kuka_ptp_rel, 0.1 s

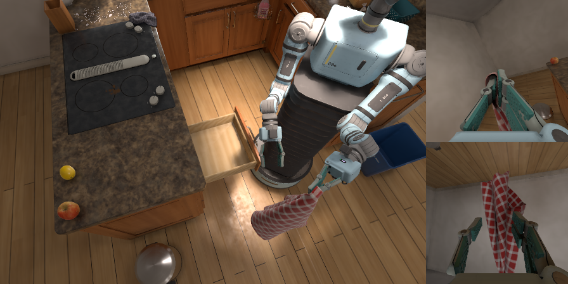R joints 9 -3 116 27 -67 -28, 505 -99 1069, 78 45 -43, -50 87 0, 60. L joints 43 -17 94 17 -53 132, 643 26 1311, 91 -43 0, -39 -82 -42, 2. Torso joints 472. Camera 923 -159 1970, -39 -20 -90, -45 89 0

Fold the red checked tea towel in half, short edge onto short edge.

L: PTP_REL {A1 0.02, A2 0.00, A3 -0.07, A4 0.01, A5 0.05, A6 -0.02}
L: GRIP(0.0)
